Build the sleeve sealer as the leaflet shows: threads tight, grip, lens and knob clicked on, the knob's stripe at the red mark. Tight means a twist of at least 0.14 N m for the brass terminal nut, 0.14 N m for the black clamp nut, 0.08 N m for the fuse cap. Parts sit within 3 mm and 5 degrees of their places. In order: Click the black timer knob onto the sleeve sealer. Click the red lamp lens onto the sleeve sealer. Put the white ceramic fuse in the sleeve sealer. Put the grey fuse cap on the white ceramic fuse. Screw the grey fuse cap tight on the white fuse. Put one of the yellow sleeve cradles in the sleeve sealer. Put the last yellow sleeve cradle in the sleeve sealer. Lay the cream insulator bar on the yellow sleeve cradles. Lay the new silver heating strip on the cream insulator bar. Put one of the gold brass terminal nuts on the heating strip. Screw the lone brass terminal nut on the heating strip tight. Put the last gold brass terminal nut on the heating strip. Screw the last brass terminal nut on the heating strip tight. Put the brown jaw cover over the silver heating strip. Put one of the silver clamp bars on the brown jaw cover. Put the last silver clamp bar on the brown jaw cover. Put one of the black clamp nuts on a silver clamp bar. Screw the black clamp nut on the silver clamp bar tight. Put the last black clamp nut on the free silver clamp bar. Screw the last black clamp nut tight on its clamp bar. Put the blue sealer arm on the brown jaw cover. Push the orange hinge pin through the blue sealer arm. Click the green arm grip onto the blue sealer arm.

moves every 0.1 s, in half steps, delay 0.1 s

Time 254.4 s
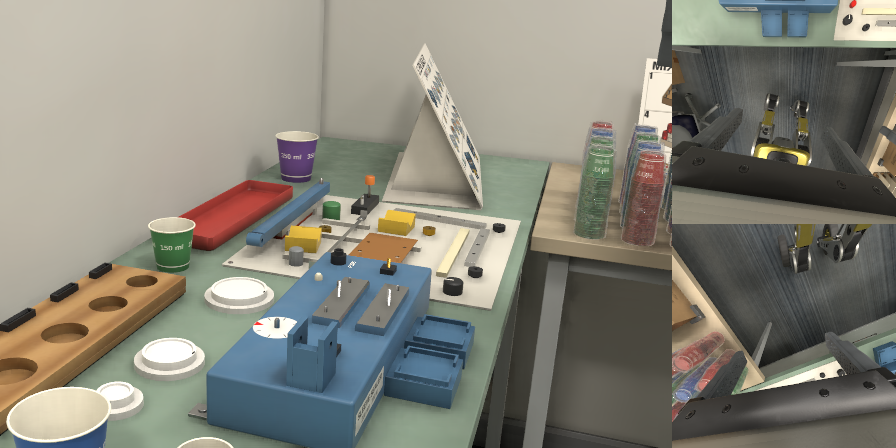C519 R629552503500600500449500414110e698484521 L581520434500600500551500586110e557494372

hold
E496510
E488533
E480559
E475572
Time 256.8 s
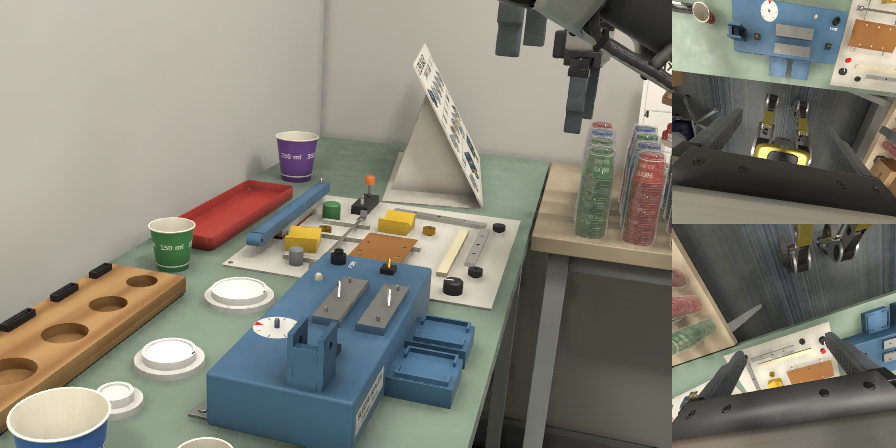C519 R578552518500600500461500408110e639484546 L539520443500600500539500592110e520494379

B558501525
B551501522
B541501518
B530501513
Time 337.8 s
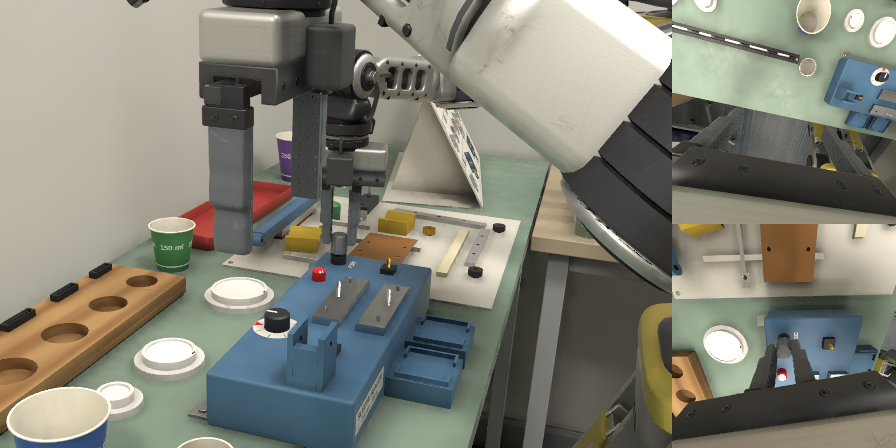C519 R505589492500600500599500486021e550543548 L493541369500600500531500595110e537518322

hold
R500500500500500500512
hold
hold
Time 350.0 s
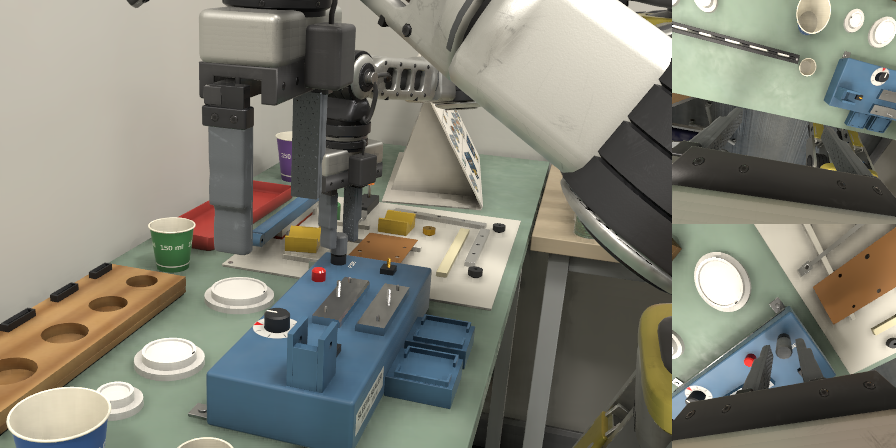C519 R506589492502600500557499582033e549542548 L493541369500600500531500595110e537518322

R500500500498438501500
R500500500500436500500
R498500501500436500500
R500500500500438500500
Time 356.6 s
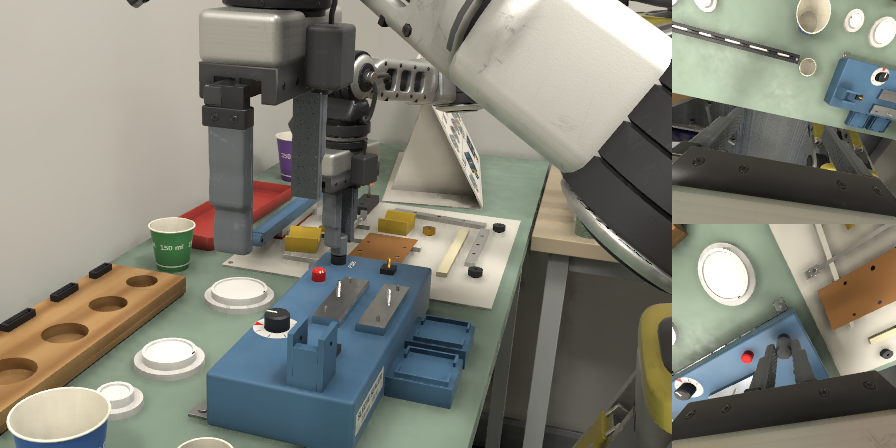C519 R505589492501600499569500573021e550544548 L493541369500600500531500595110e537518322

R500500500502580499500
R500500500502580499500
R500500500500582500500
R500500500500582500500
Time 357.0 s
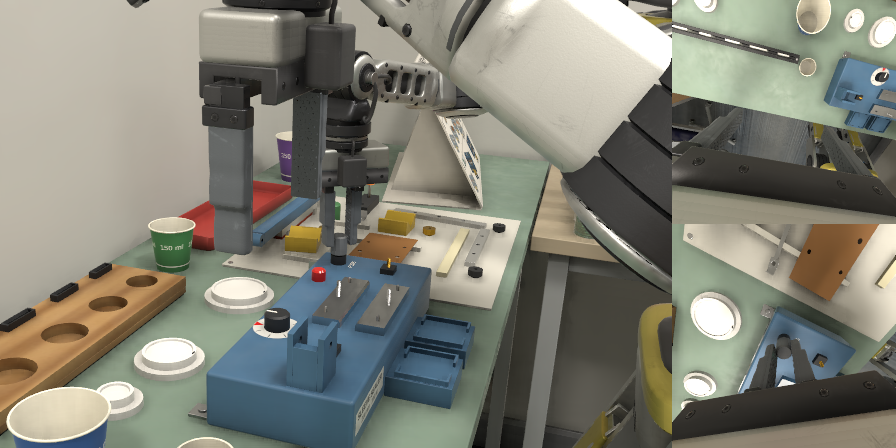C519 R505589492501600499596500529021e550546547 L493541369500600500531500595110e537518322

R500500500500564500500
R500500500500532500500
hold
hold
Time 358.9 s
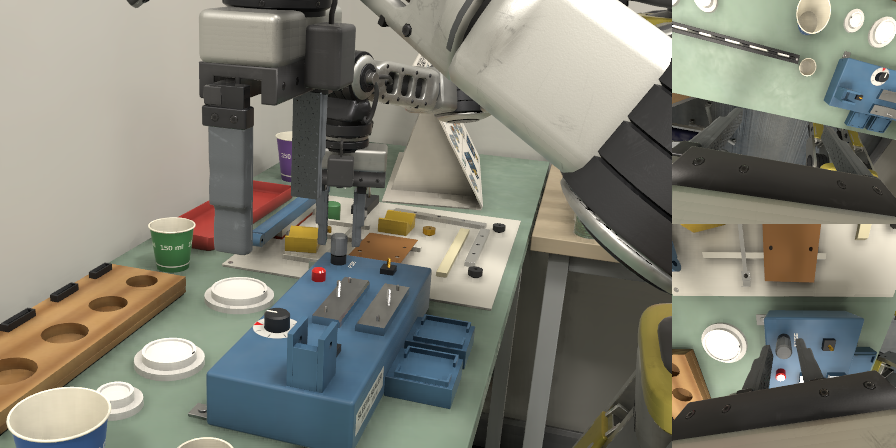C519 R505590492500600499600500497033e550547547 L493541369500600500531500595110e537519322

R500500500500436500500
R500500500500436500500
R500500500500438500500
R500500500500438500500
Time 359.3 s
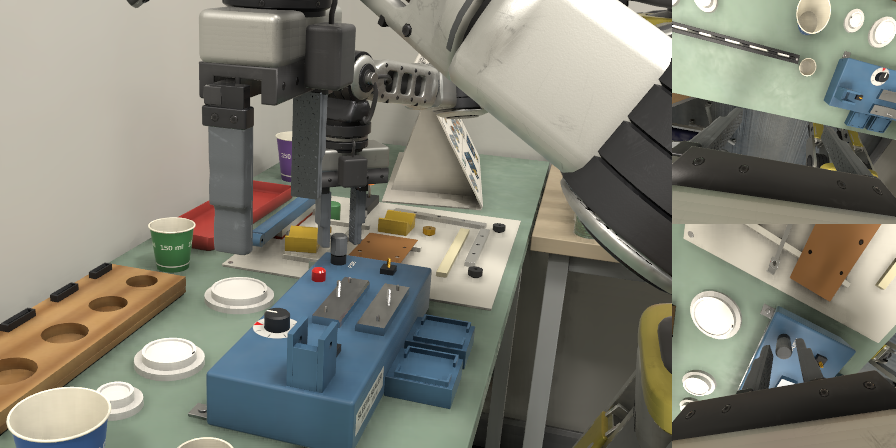C519 R505590492501600499591500543033e550546547 L493541369500600500531500595110e537518322

R500500500499436498500
R500500500499436498500
R500500500498438501500
R500500500498438501500
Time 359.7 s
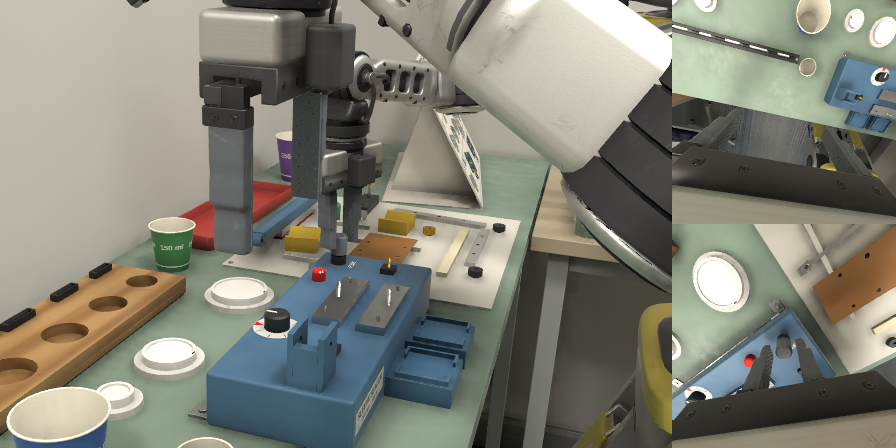C519 R505590492502600499562499579033e549544547 L493541369500600500531500595110e537518322

R501500502500438500500
R502500499500436500500
R502500499500436500500
R500500500500438500500
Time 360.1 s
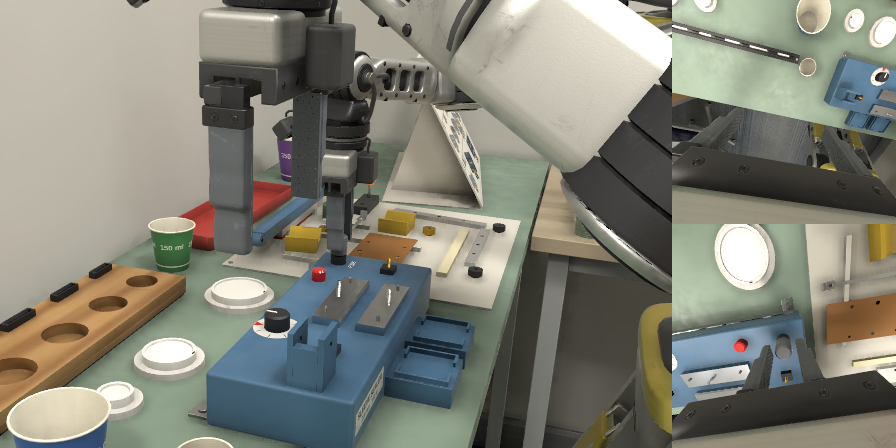C519 R506590492502600500520500598033e549543548 L493541369500600500531500595110e537518322

R498498501500438500500
R500498500500438500500
R500500500500436500500
R500502500500436500500
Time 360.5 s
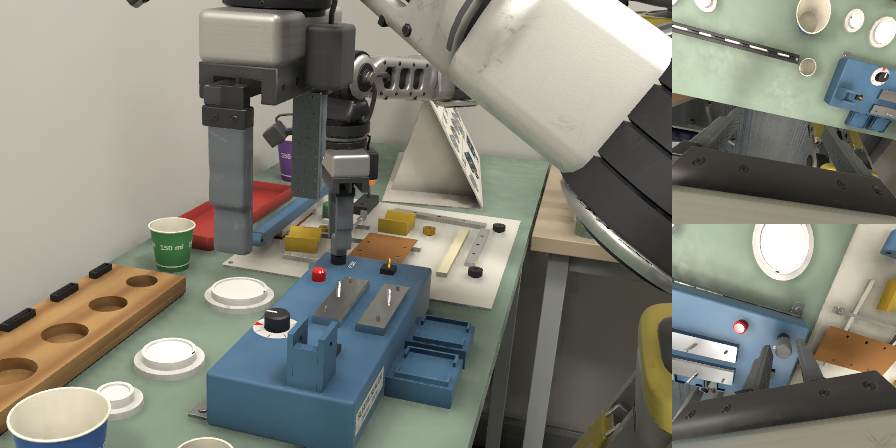C519 R506589492502600501474500597033e549542548 L493541369500600500531500595110e537518322

R498500501500438500500
R499500498499438498500
R499500498499438498500
R500500500498436501500
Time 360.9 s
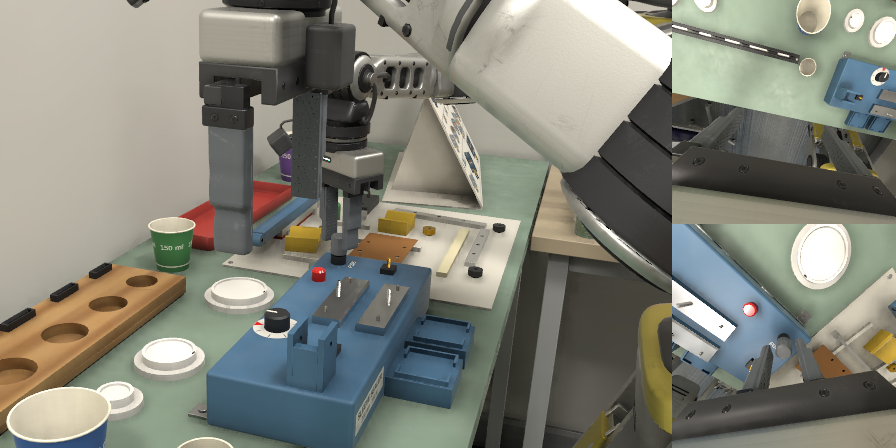C519 R505590492502600501434500575033e549540548 L493541369500600500531500595110e537518322

R501500502498436501500
R501500502500438500500
R500500500500438500500
R499500498500450500500
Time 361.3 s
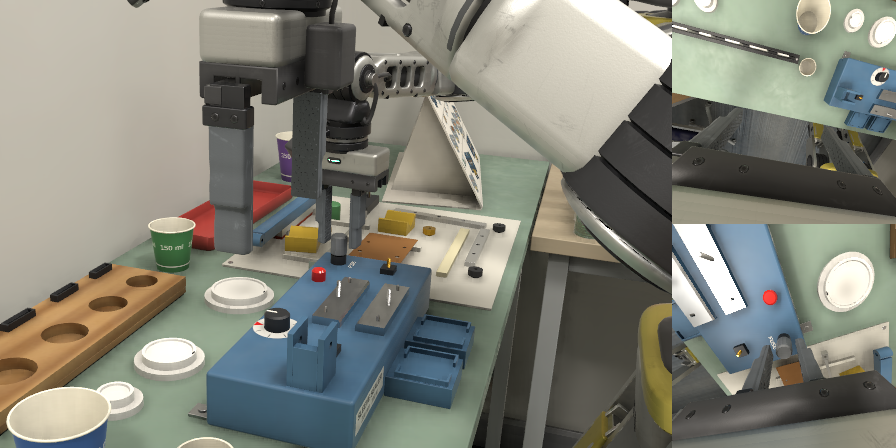C519 R505590492501600502405501532033e549539548 L493541369500600500531500595110e537518322

R500500500500476500500
hold
hold
hold
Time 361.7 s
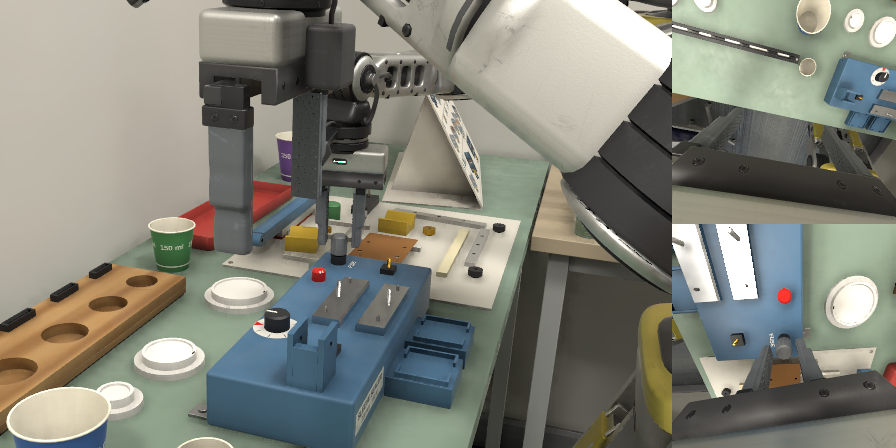C519 R505590492501600502401500515033e549539548 L493541369500600500531500595110e537518322

R498500501
hold
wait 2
R500500500500500500497
hold
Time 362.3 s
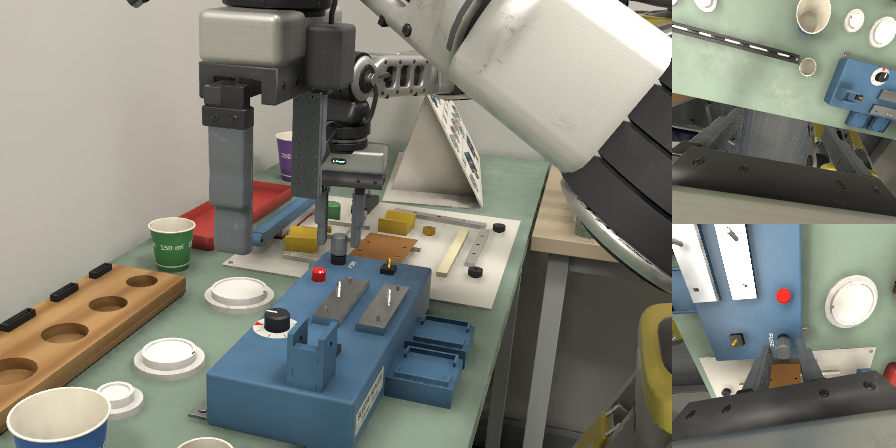C519 R505590492501600502401501516033e549539548 L493541369500600500531500595110e537518322

R500500500500500500497
hold
R500500500500500500497
hold
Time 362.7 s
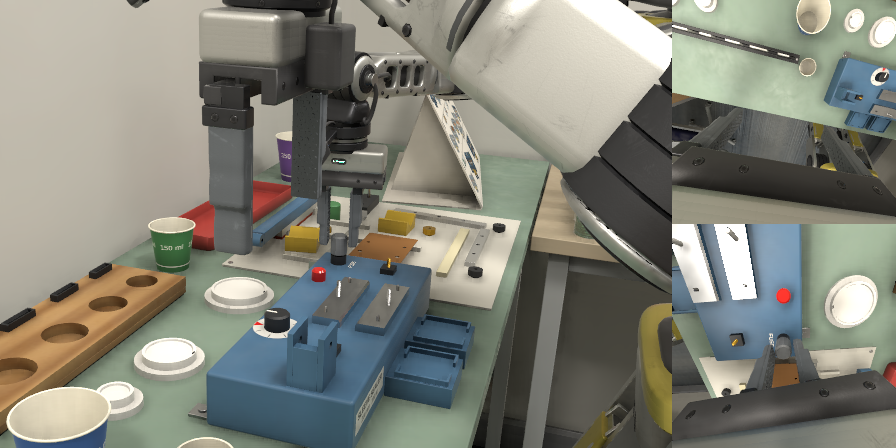C519 R505590492501600502401501516024e549539548 L493541369500600500531500595110e537518322

R500500500500500500497
hold
R500500500500500500497
hold
hold
hold
hold
R500500500500500500497
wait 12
R500500500500516500500
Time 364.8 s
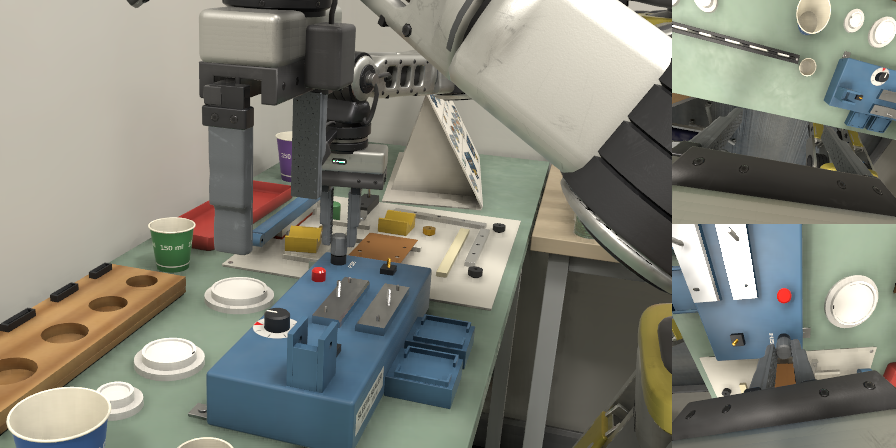C519 R505590492501600502401501516021e549539548 L493541369500600500531500595110e537518322

R500500500500548500500
R500500500500570500500
R500500500500578500500
R500500500500580500500
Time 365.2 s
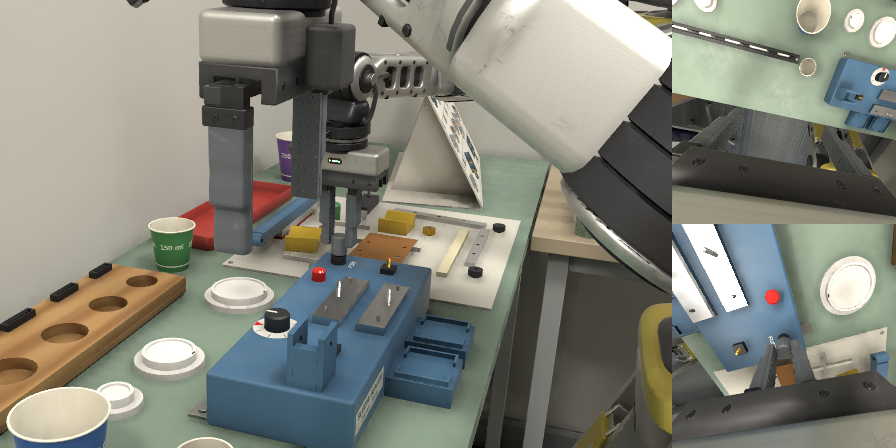C519 R505590492501600501410501544021e549540548 L493541369500600500531500595110e537519322

R500500500500580500500
R500500500500578500500
R500500500502578499500
R500500500502580499500
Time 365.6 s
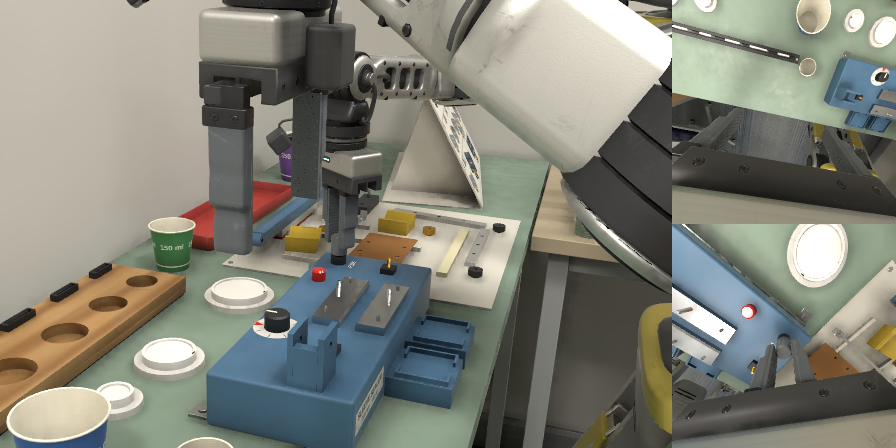C519 R505590492502600500449501586021e549541548 L493541369500600500531500595110e537518322

R500500500500580500500
R500500500501578502500
R500500500501578502500
R500500500500562500500
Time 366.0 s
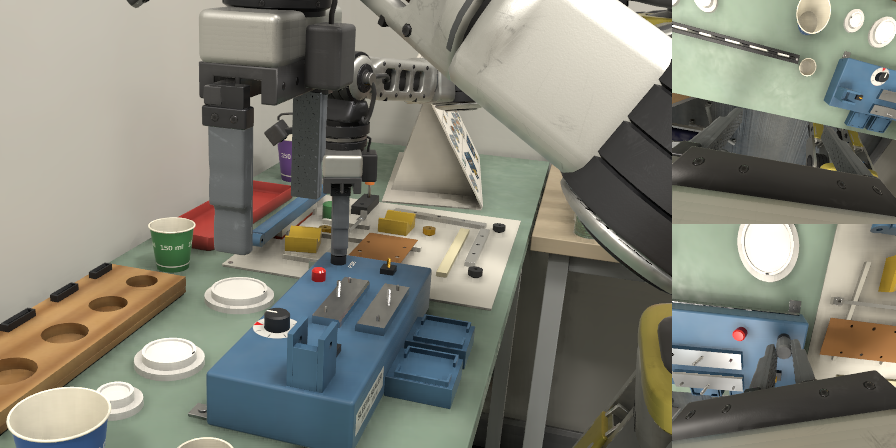C519 R506590492502600500504500600021e549543548 L493541369500600500531500595110e537518322

R500500500500532500500
hold
hold
R500500500500498500512
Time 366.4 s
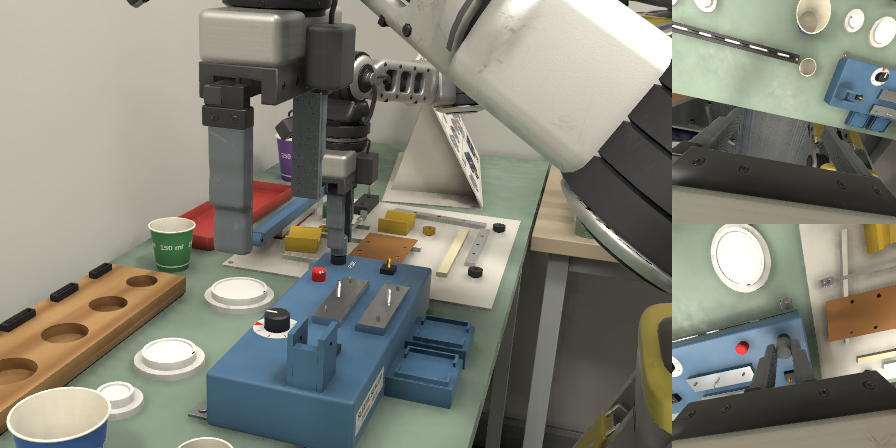C519 R506590492502600499533500594021e550544548 L493541369500600500531500595110e537518322

hold
hold
hold
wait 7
R500500500500500500497
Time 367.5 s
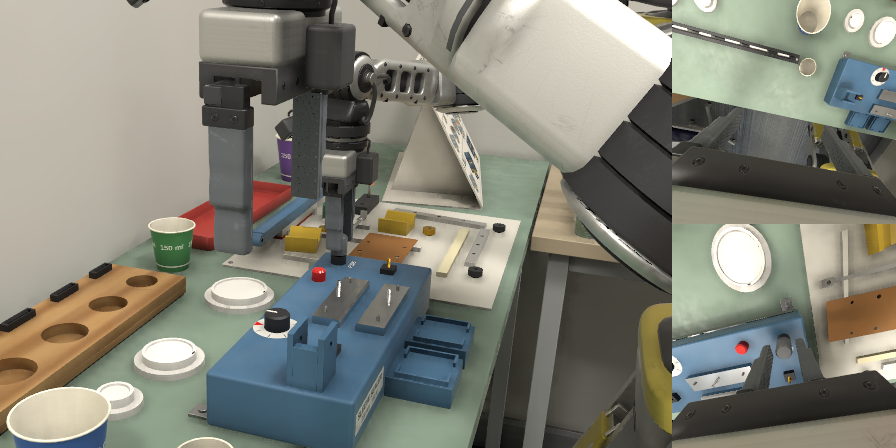C519 R506590492502600499532500595033e550544548 L493541369500600500531500595110e537519322

hold
R500500500500500500497
hold
R500500500500500500497
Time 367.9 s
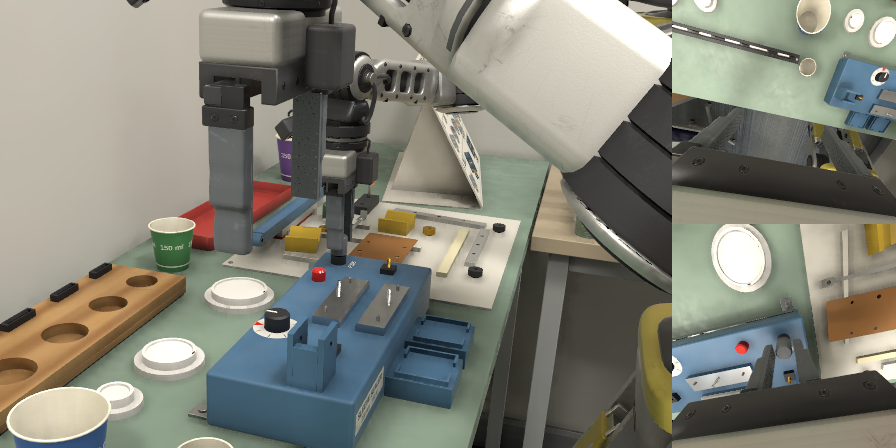C519 R506590492502600499532500595027e550544548 L493541369500600500531500595110e537519322

hold
R500500500500500500497
hold
R500500500500500500497
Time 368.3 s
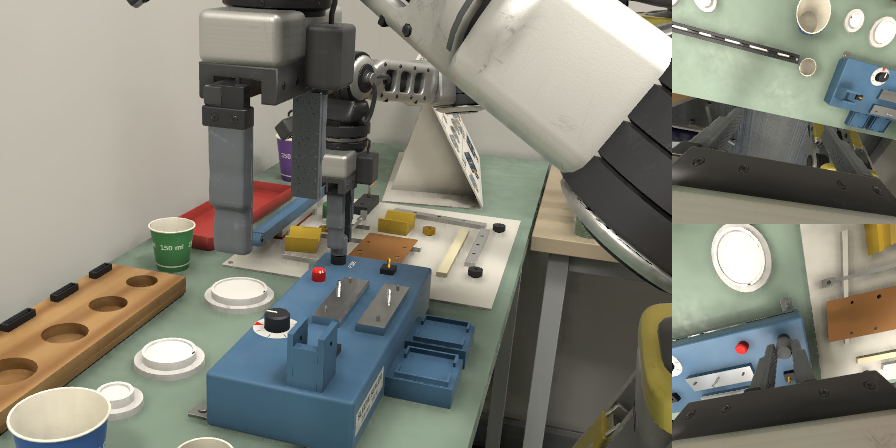C519 R506590492502600499532500595021e550544548 L493541369500600500531500595110e537518322

hold
hold
hold
hold
R500500500500500500497
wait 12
R500500500502508499500
R500500500502520499500
R500500500500528500500
R500500500500532500500
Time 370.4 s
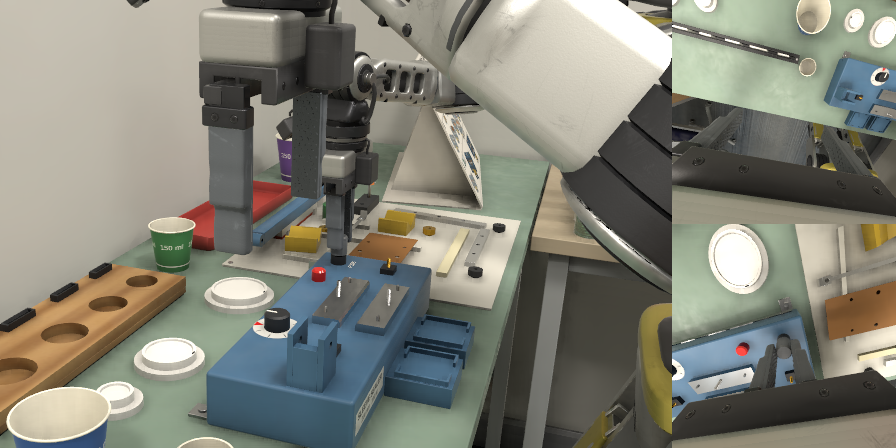C519 R506590492502600499538500592021e549544547 L493541369500600500531500595110e537519322

R500500500502532499500
R500500500502532499500
R500500500500532500500
R500500500500530500500
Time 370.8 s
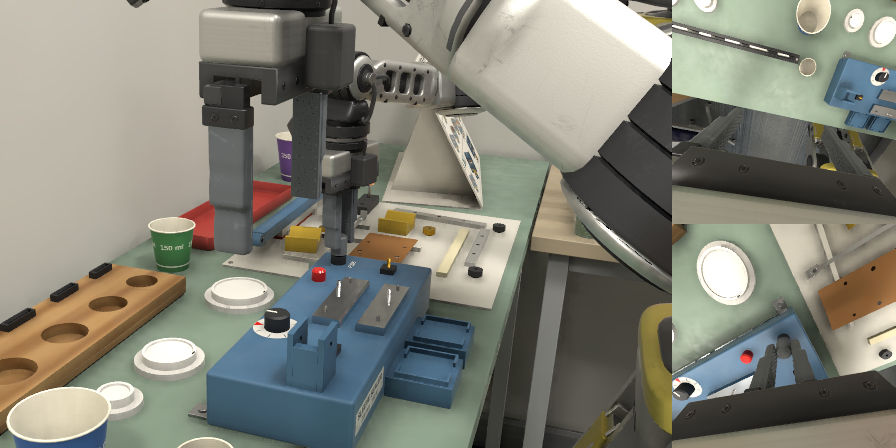C519 R506590492502600499559499581021e550545547 L493541369500600500531500595110e537518322

R500500500502530499500
R500500500502532499500
R500500500500532500500
R500500500502530499500
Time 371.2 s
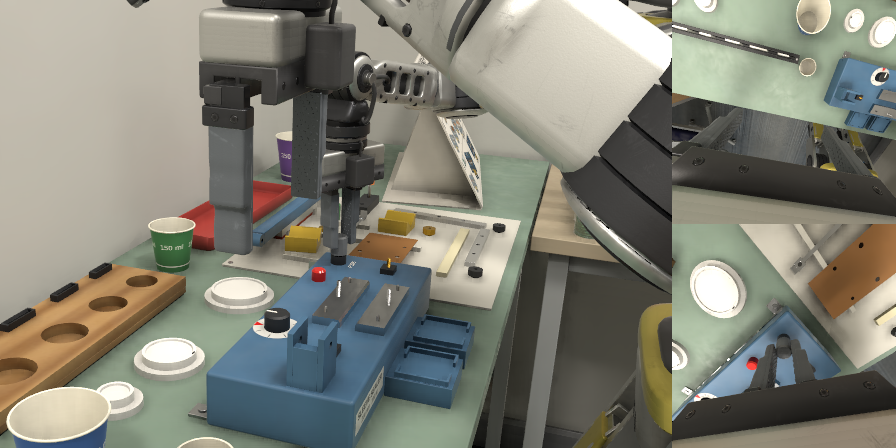C519 R505590492502600499576499565021e550546547 L493541369500600500531500595110e537518322

R500500500502530499500
R500500500502532499500
R500500500500532500500
R500500500500532500500
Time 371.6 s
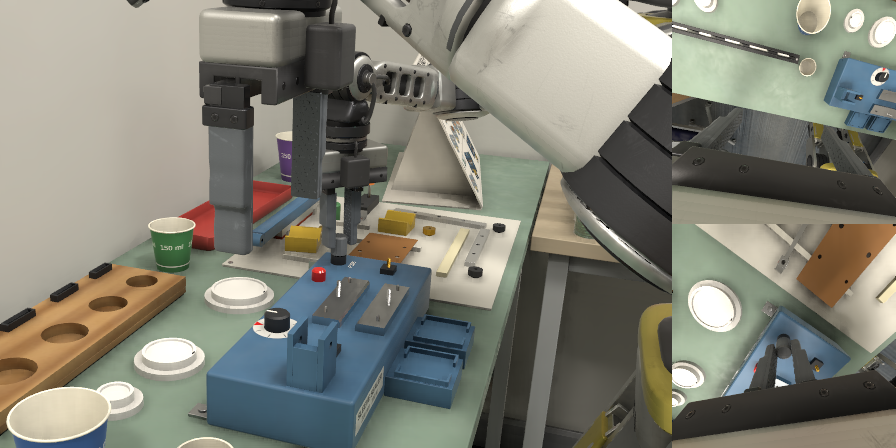C519 R505590492502600499590499543021e550547547 L493541369500600500531500595110e537518322

R500500500502530499500
R500500500502530499500
R500500500500524500500
R500500500500512500500
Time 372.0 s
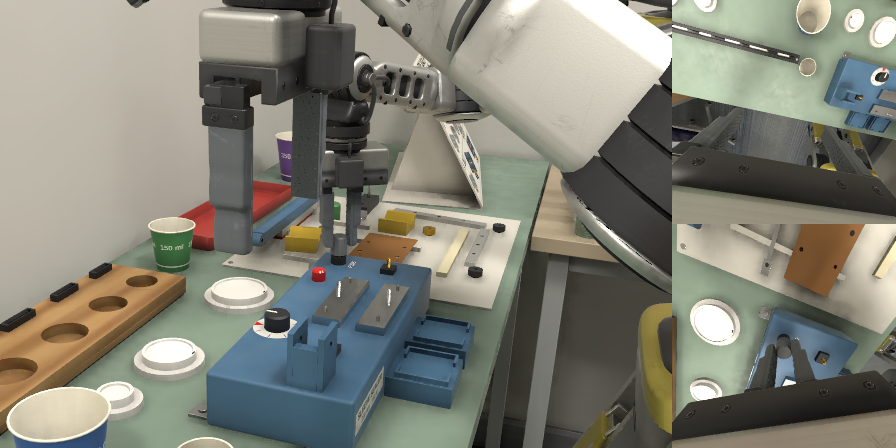C519 R505590492502600500597499525021e550547547 L493541369500600500531500595110e537518322

hold
hold
R500500500500500500512
hold
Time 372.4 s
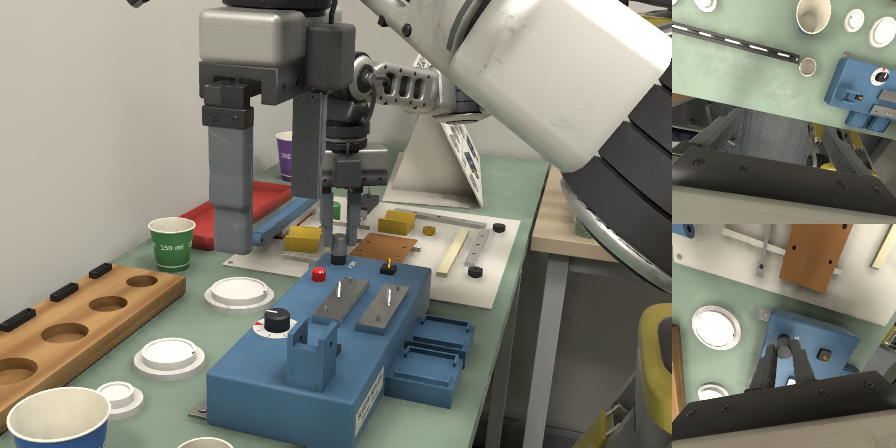C519 R505590492502600499598499519023e550548547 L493541369500600500531500595110e537518322

hold
hold
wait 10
R500500500500486500500
R500500500500462500500
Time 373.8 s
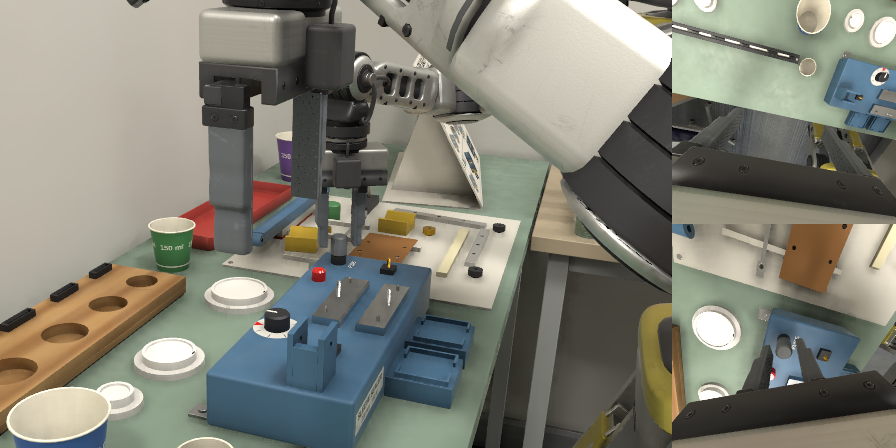C519 R505590492502600500597499523033e550547547 L493541369500600500531500595110e537519322

R500500500498444501500
R500500500498438501500
R500500500498436501500
R500500500500436500500
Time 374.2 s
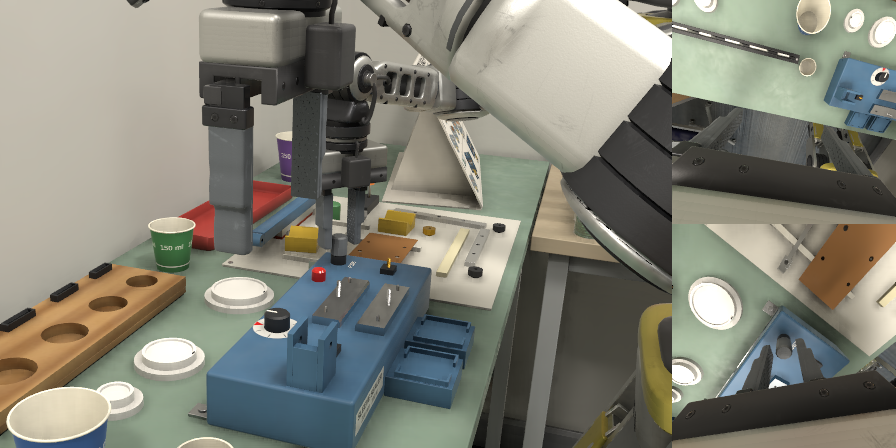C519 R505590492501600499582499557033e550546547 L493541369500600500531500595110e537519322

R500500500500436500500
R500500500498438501500
R500500500497438499500
R500500500500438500500
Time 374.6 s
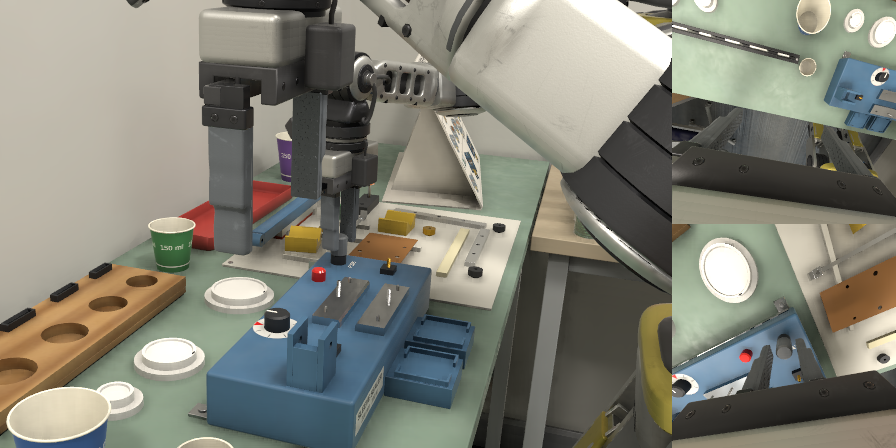C519 R505590492501600499548500588033e550545547 L493541369500600500531500595110e537518322

R500500500500436500500
R500500500498436501500
R500500500498438501500
R500500500498438501500
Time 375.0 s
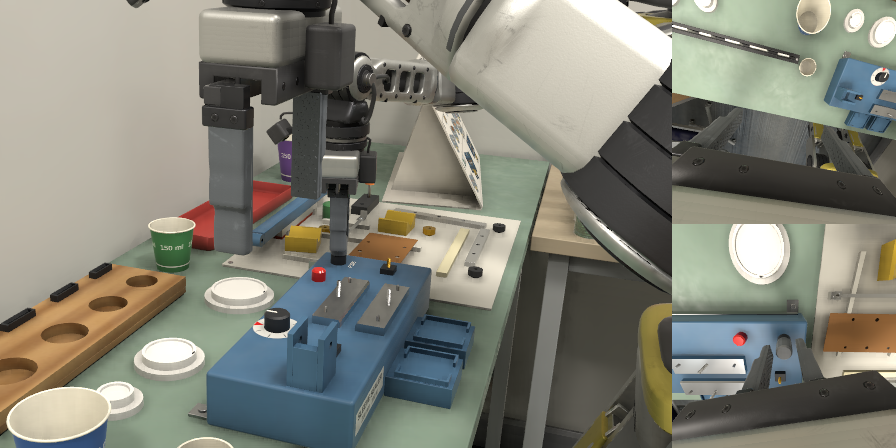C519 R505590492502600499503501600033e549544548 L493541369500600500531500595110e537518322

R500500500500436500500
R500500500500436500500
R500498500497438499500
R500498500497438499500
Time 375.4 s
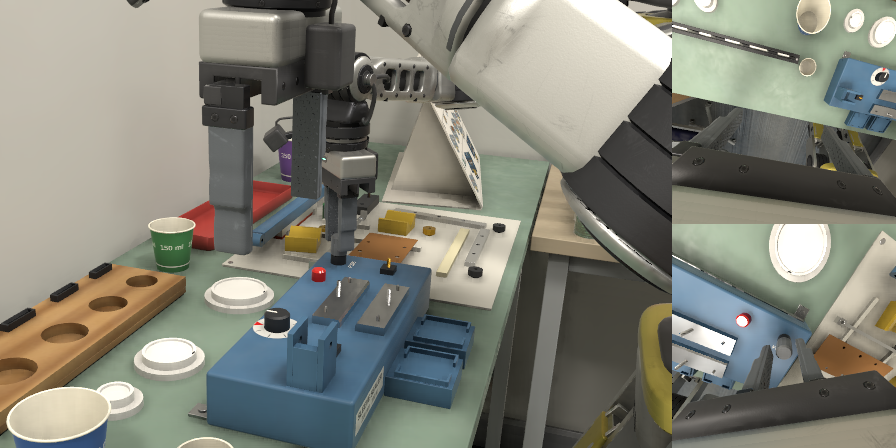C519 R505590492502600500457501590033e549542548 L493541369500600500531500595110e537518322

R498500501498438501500
R500502500500438500500
R500500500500438500500
R500500500498436501500
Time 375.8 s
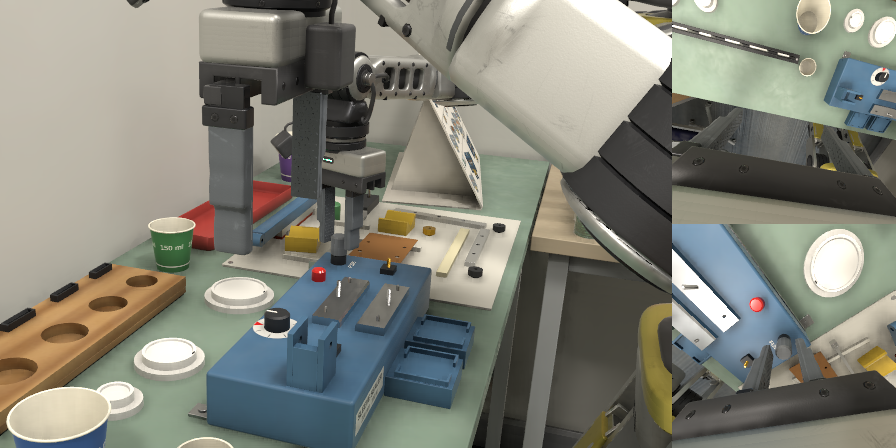C519 R505590492502600500422502562033e549541548 L493541369500600500531500595110e537518322

R500500500498436501500
R501500502498438501500
R500500500500438500500
R500500500500438500500
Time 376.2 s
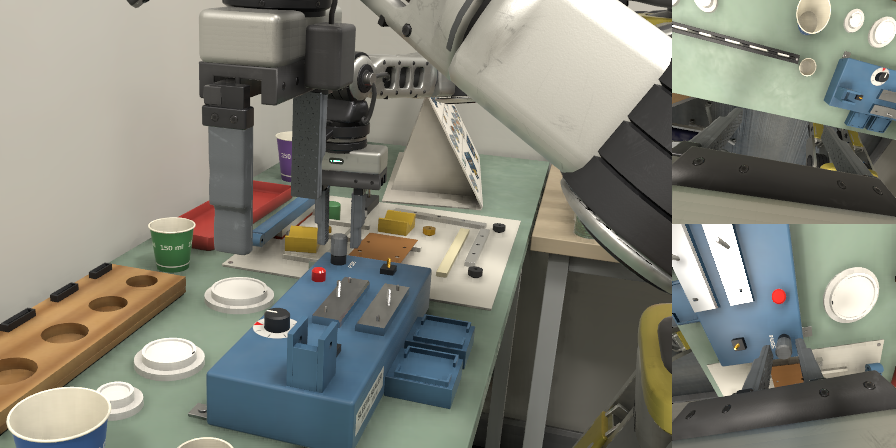C519 R505590492502600500401502515033e549540548 L493541369500600500531500595110e537518322

R500500500499436498500
R500500500497450499500
R500500500498476501500
hold
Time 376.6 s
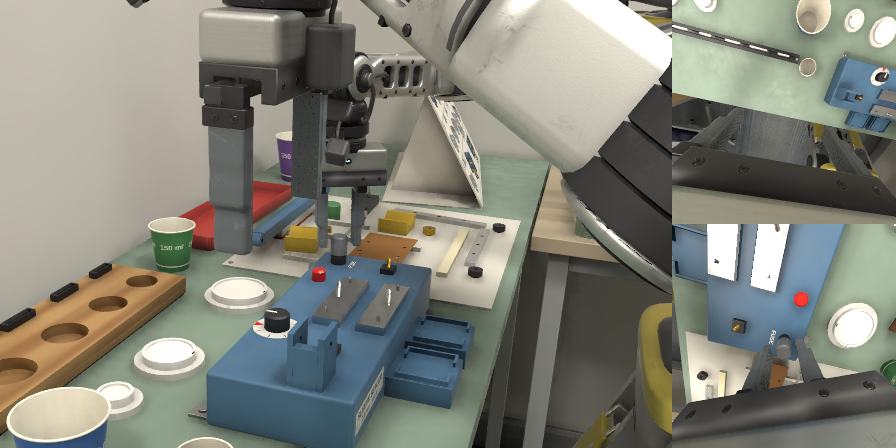C519 R505590492502600499402502481033e549540548 L493541369500600500531500595110e537518322

hold
hold
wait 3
R500500500500500500497
hold
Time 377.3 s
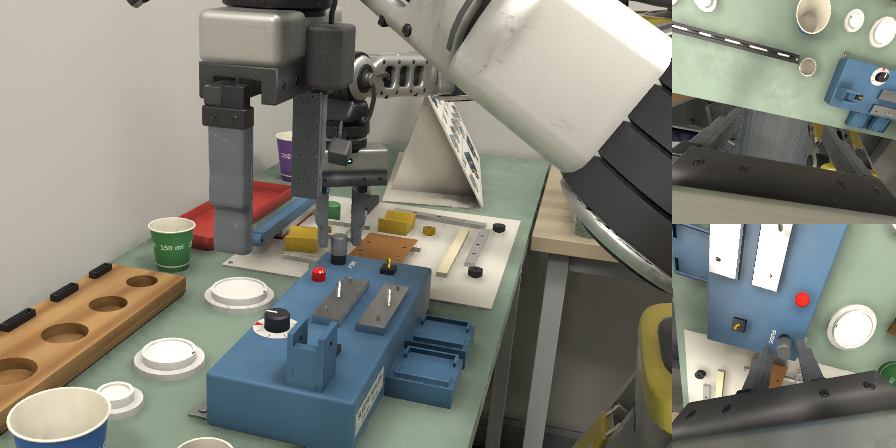C519 R505590492502600499402502481031e549540549 L493541369500600500531500595110e537518322

R500500500500500500497
hold
R500500500500500500497
hold
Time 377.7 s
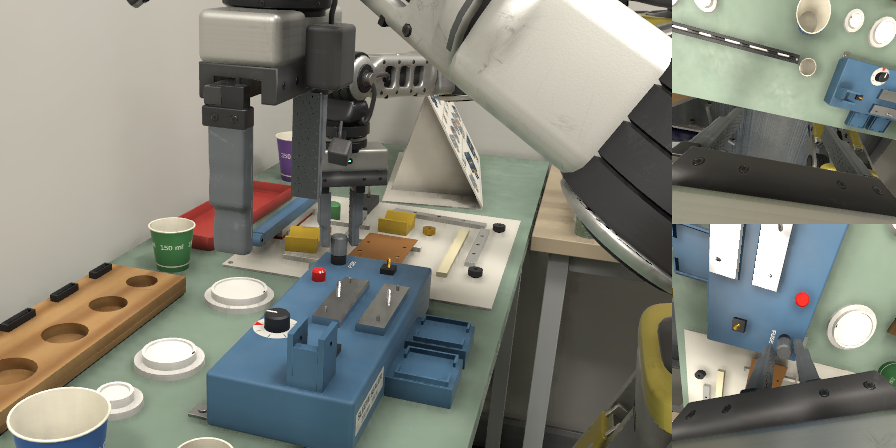C519 R505590492502600499402502481024e549540549 L493541369500600500531500595110e537518322

R500500500500500500497
hold
R500500500500500500497
hold
hold
R500500500500500500497
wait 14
R500500500502516499500
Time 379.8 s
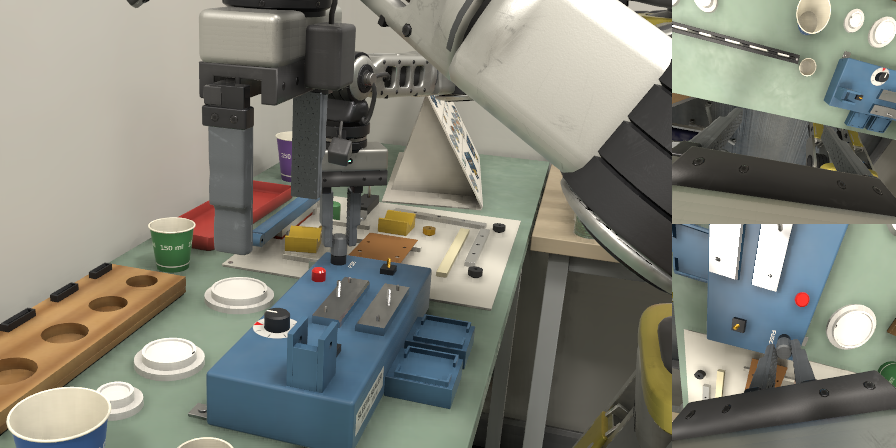C519 R505590492502600499402502481021e549540549 L493541369500600500531500595110e537518322

R500500500502548499500
R500500500502572499500
R500500500502578499500
R500500500502578499500
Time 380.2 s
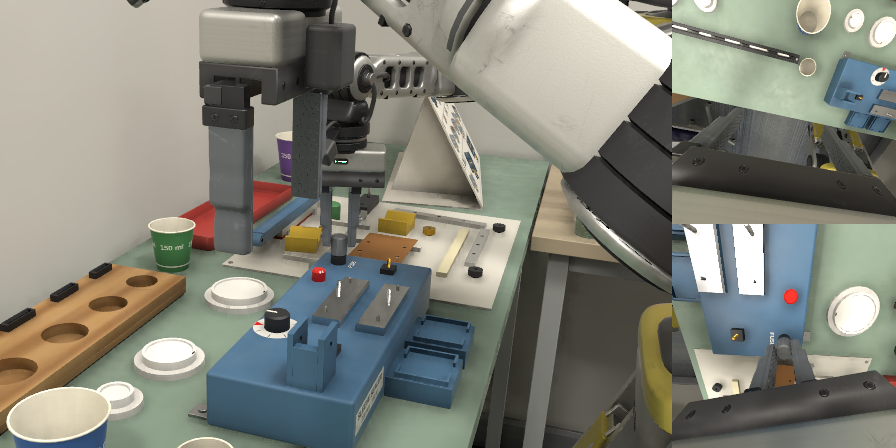C519 R505590492502600500402502518021e549541548 L493541369500600500531500595110e537519322

R500500500502580499500
R500500500502580499500
R500500500502578499500
R500500500502578499500
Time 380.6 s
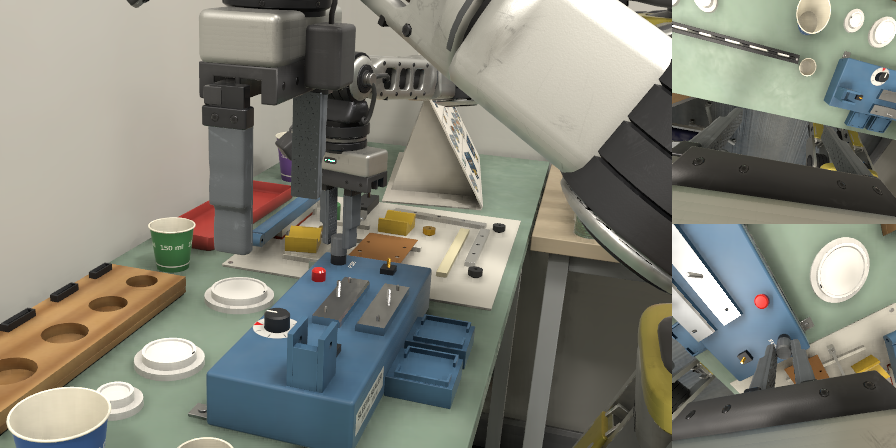C519 R505590492502600499428502569021e549542548 L493541369500600500531500595110e537519322

R500500500502580499500
R500500500502580499500
R500500500502578499500
R500500500502578499500
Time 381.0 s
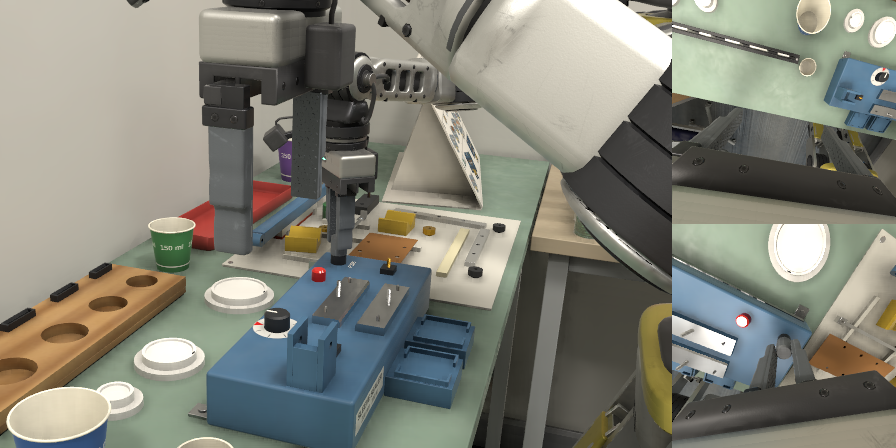C519 R505590492502600499470501596021e549543548 L493541369500600500531500595110e537518322

R500500500502580499500
R500500500502580499500
R500500500503578501500
R500500500503578501500
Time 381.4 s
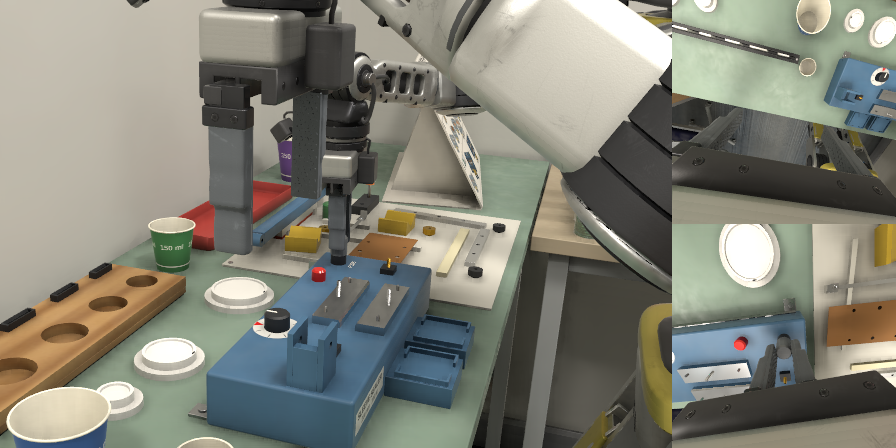C519 R505590492502600499528501596021e550545548 L493541369500600500531500595110e537518322

R500500500502578499500
R500500500502580499500
R500500500502580499500
R500500500502578499500
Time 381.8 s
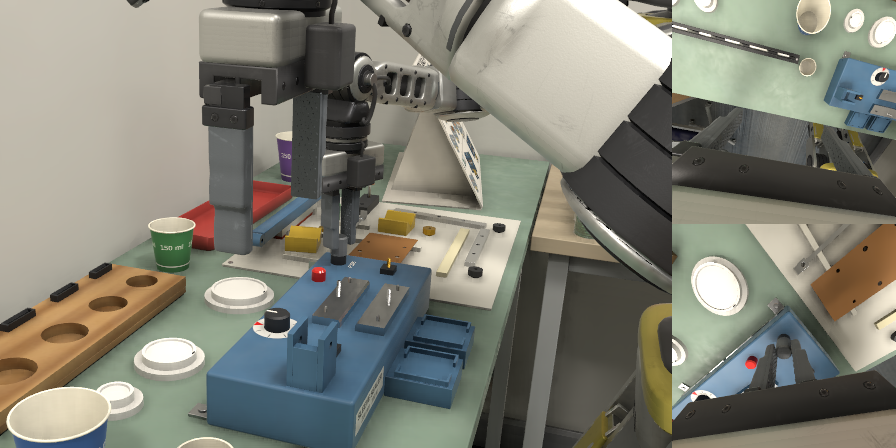C519 R505590492501600499576500565021e550547547 L493541369500600500531500595110e537518322

R500500500504578498500
R500500500504580498500
R500500500502580499500
R500500500502562499500
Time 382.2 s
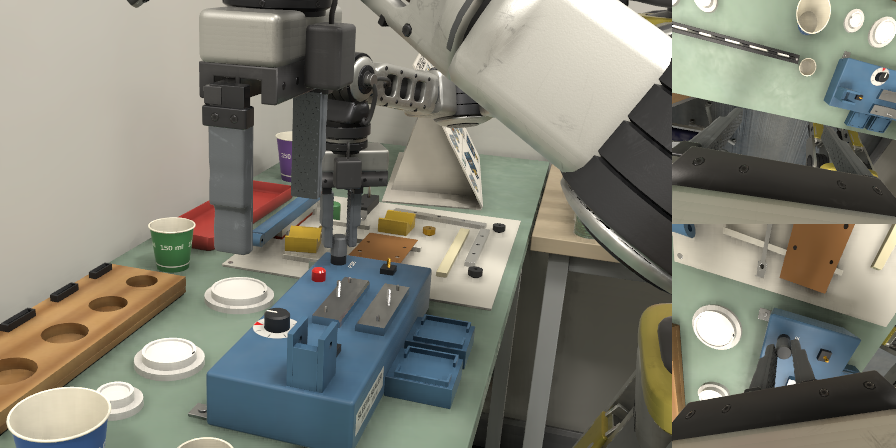C519 R505590492501600500599499513021e550549546 L493541369500600500531500595110e537518322

R500500500499530498500
hold
hold
R500500500500500500512
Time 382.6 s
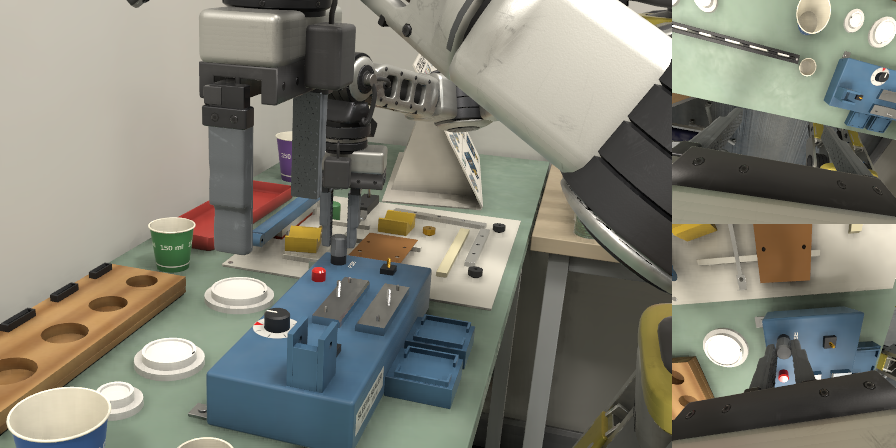C519 R505590492501600499599499485021e550550546 L493541369500600500531500595110e537518322

hold
hold
hold
hold
hold
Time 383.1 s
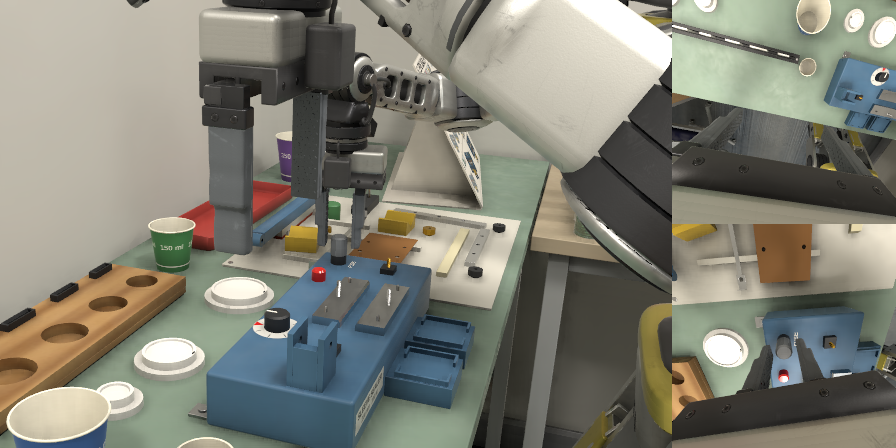C519 R505590492501600499599499485033e550550546 L493541369500600500531500595110e537519322

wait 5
R500500500500486500500
R500500500500460500500
R500500500500444500500
R500500500498438501500
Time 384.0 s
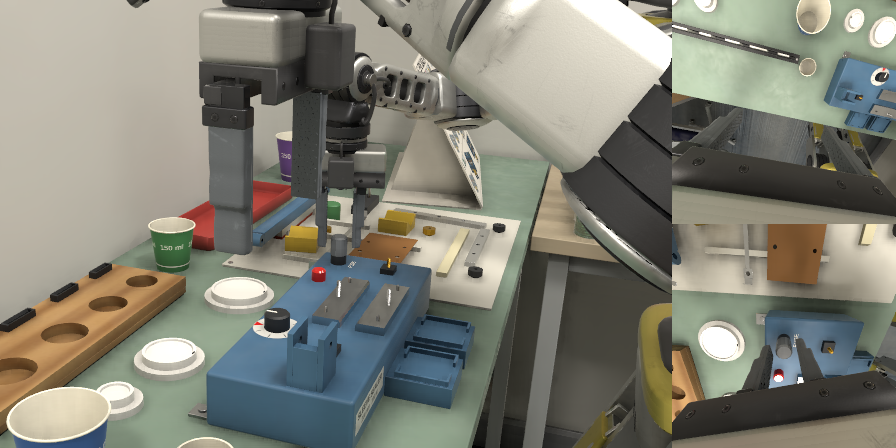C519 R505590491501600499600499509033e550549546 L493541369500600500531500595110e537518322

R500500500498436501500
R501500502500436500500
R500500500500438500500
R500500500498438501500
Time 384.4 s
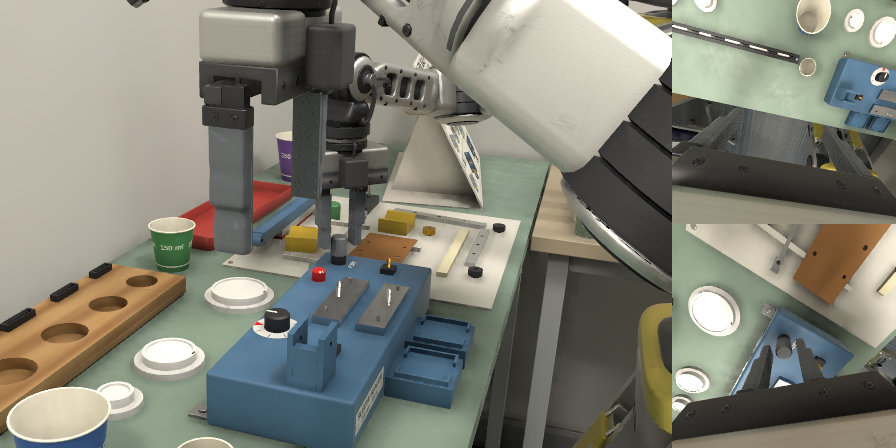C519 R505590492502600499588499548033e550548547 L493541369500600500531500595110e537519322

R500500500498438501500
R500500500498438501500
R500500500500436500500
R500500500500436500500
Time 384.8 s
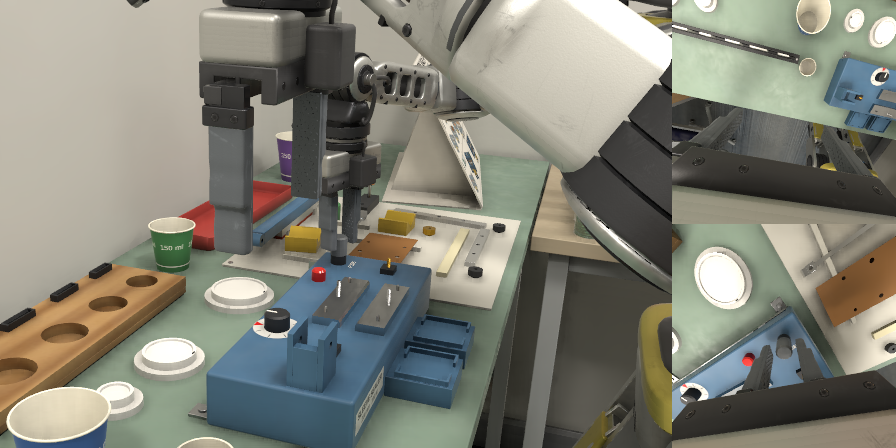C519 R505590492502600499552500585033e550546547 L493541369500600500531500595110e537518322

R500500500497438499500
R500500500497438499500
R500500500498436501500
R500500500500436500500
